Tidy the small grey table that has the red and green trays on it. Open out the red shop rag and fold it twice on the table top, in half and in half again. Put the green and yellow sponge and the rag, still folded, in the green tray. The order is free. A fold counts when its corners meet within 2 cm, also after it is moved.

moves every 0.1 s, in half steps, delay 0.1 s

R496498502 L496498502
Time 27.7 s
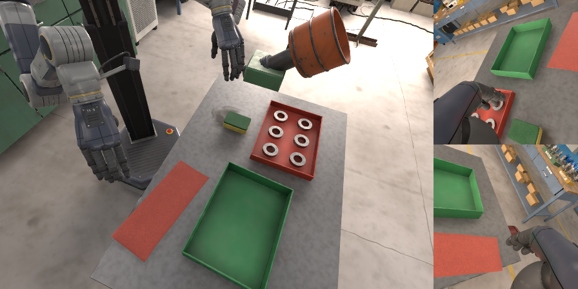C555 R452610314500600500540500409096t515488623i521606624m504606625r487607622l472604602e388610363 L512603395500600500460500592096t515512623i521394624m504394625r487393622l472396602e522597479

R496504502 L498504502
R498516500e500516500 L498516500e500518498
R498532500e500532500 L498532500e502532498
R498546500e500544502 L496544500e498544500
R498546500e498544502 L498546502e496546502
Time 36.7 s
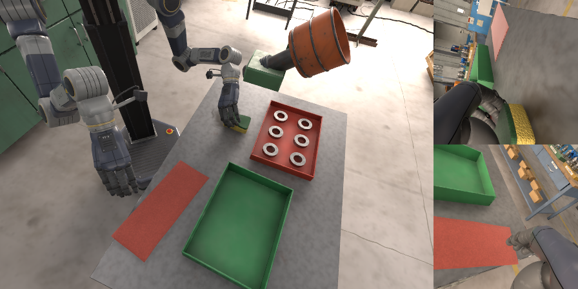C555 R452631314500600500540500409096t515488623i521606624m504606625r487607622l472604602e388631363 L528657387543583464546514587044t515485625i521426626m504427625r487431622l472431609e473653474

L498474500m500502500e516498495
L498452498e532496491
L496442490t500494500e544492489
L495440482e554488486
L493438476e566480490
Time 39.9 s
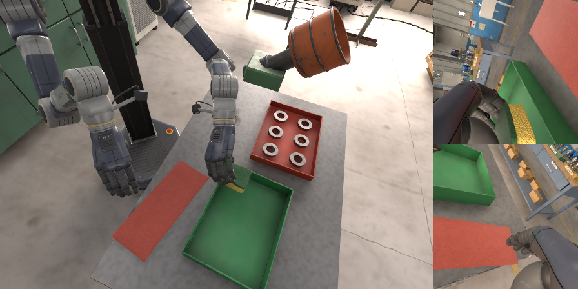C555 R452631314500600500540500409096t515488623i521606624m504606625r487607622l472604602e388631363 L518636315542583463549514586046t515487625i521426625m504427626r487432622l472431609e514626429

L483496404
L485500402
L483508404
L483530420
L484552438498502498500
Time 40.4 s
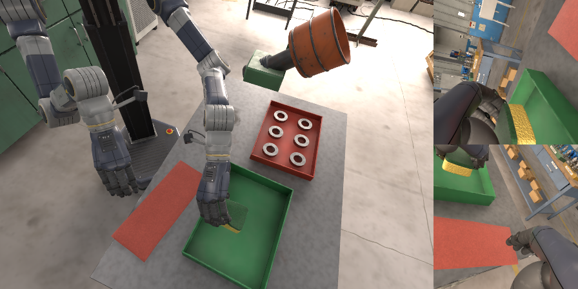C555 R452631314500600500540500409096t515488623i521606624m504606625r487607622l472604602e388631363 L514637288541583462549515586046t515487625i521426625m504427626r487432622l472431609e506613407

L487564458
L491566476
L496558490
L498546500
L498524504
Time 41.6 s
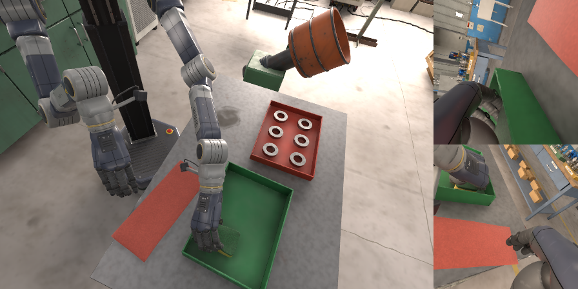C555 R452631314500600500540500409096t515488623i521606624m504606625r487607622l472604602e388631363 L511656279542582461550515585046t515487625i521426625m504427626r487432622l472431609e494612397

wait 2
L498496504t500495500i500501500m500500499r500499500l500498500
Lt500502500i500493501m500492500r500490501l501492501
Lt500509499i500485500m500484500r500482501l499479500
Lt500510500i500485500m500484500r500479499l499478498
Lt500509499i500489499m500489499l500486497
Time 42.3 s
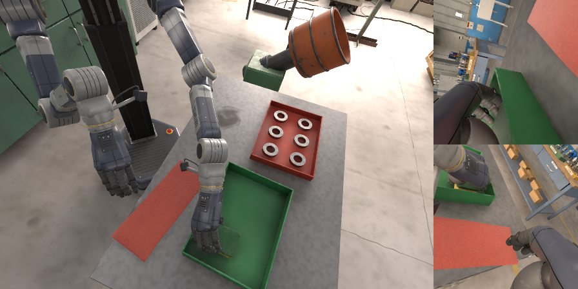C555 R452631314500600500540500409096t515488623i521606624m504606625r487607622l472604602e388631363 L512656280542582461550515585068t515495625i521412626m504412626r487414623l471411609e494612397

Lt500504500i500495500l501495498
L498498504i500499500m500499500
hold
hold
hold
R503510484500486500500 L498462504t501499500
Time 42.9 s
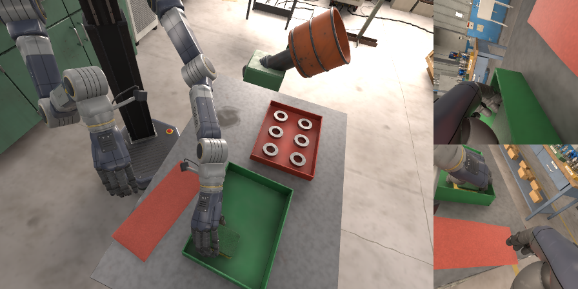C555 R452631314500600500540500409096t515488623i521606624m504606625r487607622l472604602e388631363 L511656280542582461550515585077t515499625i521407626m504408625r487407621l473408608e494612397

R509522464500472498500 L496426506500498500500e524478501
R511526454500468498500 L494414510500492504500e528476505
R509524454498468498500 L489424518500486508500e524484507
R507518458498472498500 L483444527500478510500
R505512464498478498500 L481464533500470512500
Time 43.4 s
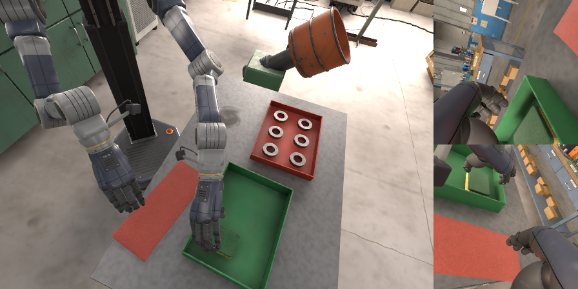C555 R455637304500600500560500420096t515488623i521606624m504606625r487607622l472604602e385630361 L510640281541584464545516588076t515498625i521407626m504408625r487407621l473408608e500609399

R503508470498482500500 L481480535500466514500
R499506474500486500500 L479488533501466516500
R499502478500488498500 L479492533499468516500
R499502478500488498500 L479494535499468516500
R501502480498488500500 L481494535501468516500
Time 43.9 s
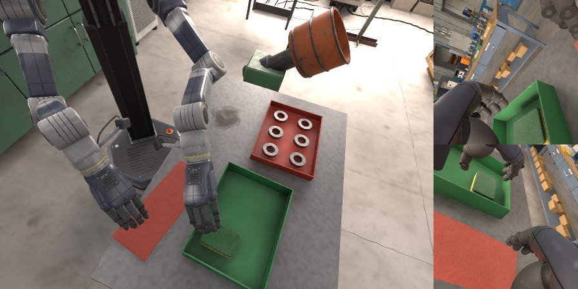C555 R456639296501600500573500431096t515488623i521606624m504606625r487607622l472604602e385626358 L505635291539589476514520597076t515498625i521407626m504408625r487407621l473408608e502613403

R501504480498490500500 L481496533500468514500
R501506482500490498500 L481498533500466514500
R503506482500488498500 L481502535500466514500e492506498
R503508484500488500500 L481508535500468514500
R504508486498488500500 L481512535500468514500
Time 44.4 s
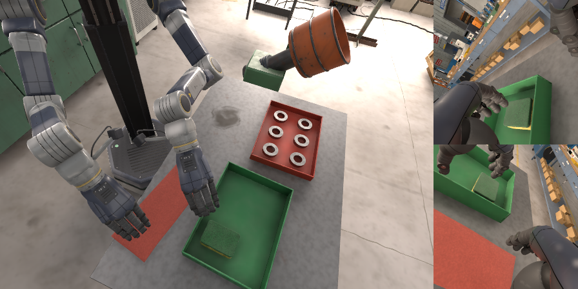C555 R456641290501600500580499440096t515488623i521606624m504606625r487607622l472604602e386622355 L500635300532594486481520596076t515498625i521407626m504408625r487407621l473408608e500616404

R506510490498488500500 L481516535501468516500
R506512490500488500500 L481520537501468516500
R506514492500488498500 L481522535500468514500
R506514494500488498500 L481524535500468514500
R506514494500488500500 L481526535500468514500
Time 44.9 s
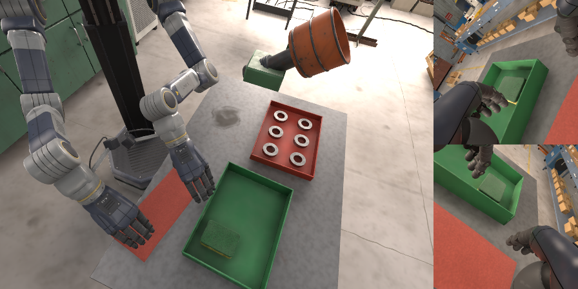C555 R458645286501600500586499450096t515488623i521606624m504606625r487607622l472604602e387619353 L495640310521598494450516585076t515498625i521407626m504408625r487407621l473408608e497621405

R506514494498490500500 L483526535500468514500
R506516494498490500500 L483526535500468514500
R506516494500488500500 L481526535500468514500
R506514492500488500500 L481528537500468514500
R506512494500488498500 L483524535500470514500
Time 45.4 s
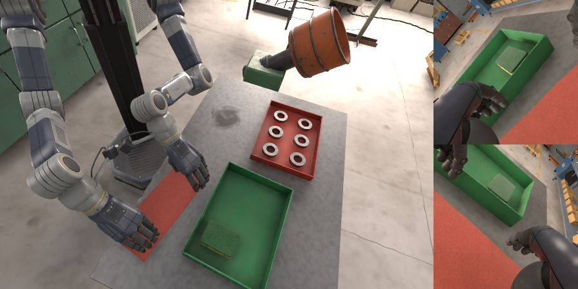C555 R460649283501600500591499460096t515488623i521606624m504606625r487607622l472604602e389615352 L490647319508600499425507565076t515498625i521407626m504408625r487407621l473408608e492627406

R504506498 L491514522500482510500e496504502
L498504508
L500500502
hold
hold
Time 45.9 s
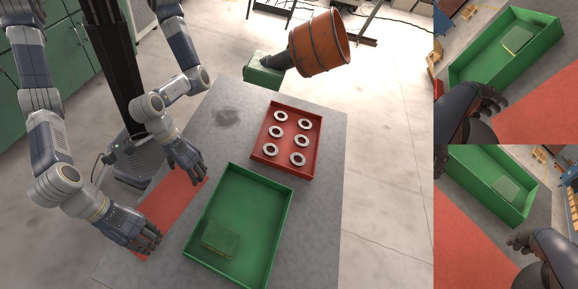C555 R461651282502600500593498464096t515488623i521606624m504606625r487607622l472604602e391612351 L487651323501600499416501554076t515498625i521407626m504408625r487407621l473408608e490629407

hold
R498498504 L500498500
R496498506
hold
hold
hold
